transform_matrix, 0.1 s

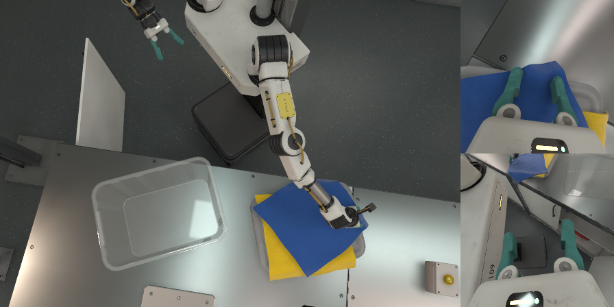R 281 -59 327, -6 83 -56, 100 9 3, 72. L 46 762 42, -54 32 -78, 50 87 0, 46. Camera 498 538 1296, -17 -20 -97, -80 59 2
right matrix: -0.072 0.996 -0.056 0.281 0.556 0.086 0.827 -0.059 0.828 0.028 -0.560 0.327; gripper: 0.072
left matrix: -0.675 0.500 -0.542 0.046 0.388 0.866 0.316 0.762 0.627 0.003 -0.779 0.042; gripper: 0.046

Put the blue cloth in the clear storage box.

right matrix: -0.072 0.996 -0.055 0.282 0.555 0.086 0.827 -0.058 0.828 0.029 -0.559 0.327
left matrix: -0.675 0.500 -0.542 0.044 0.389 0.866 0.315 0.759 0.627 0.002 -0.779 0.039; gripper: 0.037
